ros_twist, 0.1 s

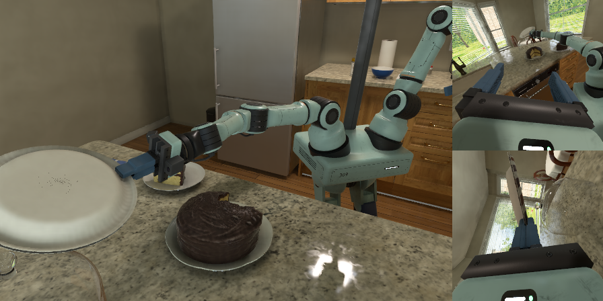R 435 -855 230, 55 -83 -1, -26 -16 -95, 4. L 272 117 286, 20 -98 -7, -90 -16 -40, 94. Camera 1025 -790 532, -88 21 -42, 24 97 -2

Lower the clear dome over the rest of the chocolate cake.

right_twist: {linear: {x: 0.010, y: -0.004, z: 0.003}, angular: {x: -0.05, y: 0.01, z: -0.02}}
right_gripper: {position: 0.000}
left_twist: {linear: {x: 0.000, y: 0.000, z: 0.000}, angular: {x: 0.00, y: 0.00, z: 0.00}}
left_gripper: {position: 0.094}
